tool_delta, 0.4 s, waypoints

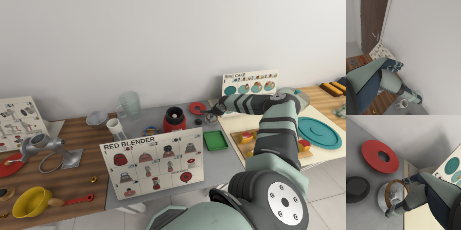R 265 659 564, -1 100 1, 32 0 95, 79, tips 13 -8 104, 20 83 106, 5 84 106, -8 35 49. L -440 16 181, 41 33 85, 90 -32 -31, 81, tips 13 10 103, 18 -89 104, 3 -89 105, -11 -90 102. Base. Head -28 49. Camera 709, 0 75 66, 100 0 0

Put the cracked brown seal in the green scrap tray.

R478439490500499450485t500505501i500500500m500497500r500500500 L500500500500500500500 B500500500 E500500
